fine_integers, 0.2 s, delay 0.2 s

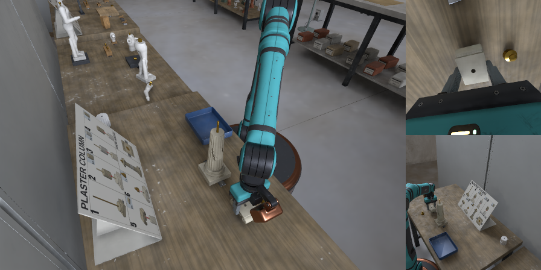R 528 274 43, 0 0 -100, -94 33 0, 56. Camera 913 439 717, -54 -50 -68, -69 72 2
52829,27356,4302,18189,-25570,-32,5583

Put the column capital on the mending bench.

52906,27384,4180,18199,-25584,-37,5186
